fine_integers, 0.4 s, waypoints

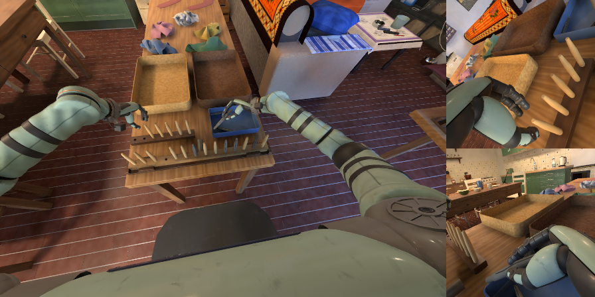R 531 -101 102, -28 75 -59, 93 36 2, 2, tips 13 31 104, 20 45 105, 4 47 105. L 521 224 138, -1 0 -100, -89 46 0, 25, tips 13 -20 104, 20 -58 105, 5 -58 105. Base. Camera 136 -12 594, 45 -9 -89, -16 -99 2
53146,-10051,10210,-12899,-18976,-6737,228,1256,3126,10385,2048,4542,10527,430,4686,10535,52072,22389,13807,16301,-26802,-34,2539,1263,-2019,10403,2017,-5805,10495,492,-5831,10549,0,0,0

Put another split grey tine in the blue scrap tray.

55519,-13582,8667,-12499,-17455,-7561,0,1458,4336,9973,1781,3635,10137,445,4008,10224,52729,22331,13410,16362,-26846,25,2585,1302,-1950,10419,2103,-5836,10492,490,-5837,10545,2,-2,-2
